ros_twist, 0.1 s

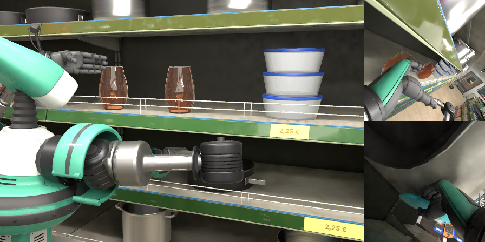R 484 -141 71, 64 75 20, 13 15 -98, 30, tips 15 24 124, 21 70 125, 4 69 125, -12 70 122, -27 72 109. L 304 -6 429, -26 -96 -12, -96 26 -3, 96, tips 15 12 123, 21 -106 124, 4 -106 125, -13 -107 122, -28 -104 102. Camera -651 -717 424, 91 37 -17, 38 -93 0

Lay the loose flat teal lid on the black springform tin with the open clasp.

right_twist: {linear: {x: 0.000, y: 0.000, z: 0.000}, angular: {x: 0.00, y: 0.00, z: 0.00}}
right_gripper: {position: 0.023}
right_thumb: {thumb_x: 0.000, thumb_y: 0.026, thumb_z: 0.000}
right_index: {index_x: 0.000, index_y: -0.025, index_z: 0.000}
right_middle: {middle_x: 0.000, middle_y: -0.025, middle_z: 0.000}
right_ring: {ring_x: 0.000, ring_y: -0.025, ring_z: 0.000}
right_little: {little_x: 0.001, little_y: -0.033, little_z: -0.003}
left_twist: {linear: {x: 0.000, y: 0.000, z: 0.000}, angular: {x: 0.00, y: 0.00, z: 0.00}}
left_gripper: {position: 0.096}
left_thumb: {thumb_x: 0.000, thumb_y: 0.000, thumb_z: 0.000}
left_index: {index_x: 0.000, index_y: 0.000, index_z: 0.000}
left_middle: {middle_x: 0.000, middle_y: 0.000, middle_z: 0.000}
left_ring: {ring_x: 0.000, ring_y: 0.000, ring_z: 0.000}
left_little: {little_x: 0.000, little_y: 0.000, little_z: 0.000}
